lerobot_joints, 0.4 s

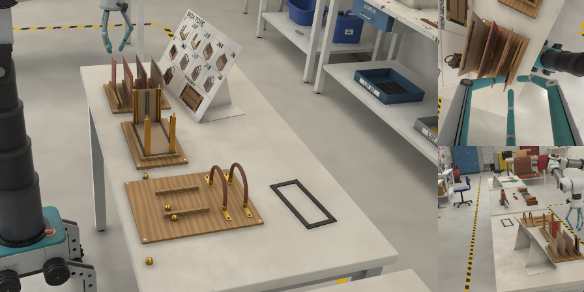R joints 102 9 -110 97 -80 71 100, 400 104 180, 0 0 -100, -96 27 0, 32, tips 0 -23 200, 19 11 199, -20 11 200. Torso joints 482. Base. Camera -89 -1647 909, 41 75 -53, 90 -43 8
{"j1.pos": 102.1, "j2.pos": 8.9, "j3.pos": -109.9, "j4.pos": 97.4, "j5.pos": -80.2, "j6.pos": 71.3, "j7.pos": 100.3, "grip.pos": 18, "thumb_x.pos": 0.0, "thumb_y.pos": -22.7, "thumb_z.pos": 199.5, "index_x.pos": 19.1, "index_y.pos": 11.2, "index_z.pos": 199.4, "middle_x.pos": -19.5, "middle_y.pos": 10.6, "middle_z.pos": 199.7, "t1.pos": 481.6, "forward.pos": 0.0, "left.pos": 0.0, "turn_left.pos": 0.0}

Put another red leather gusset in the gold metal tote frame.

{"j1.pos": 98.4, "j2.pos": 5.8, "j3.pos": -111.1, "j4.pos": 94.5, "j5.pos": -83.2, "j6.pos": 69.2, "j7.pos": 92.9, "grip.pos": 18, "thumb_x.pos": 0.0, "thumb_y.pos": -22.8, "thumb_z.pos": 199.5, "index_x.pos": 19.8, "index_y.pos": 10.9, "index_z.pos": 199.8, "middle_x.pos": -19.8, "middle_y.pos": 10.9, "middle_z.pos": 199.8, "t1.pos": 481.6, "forward.pos": 0.0, "left.pos": 0.0, "turn_left.pos": 0.0}
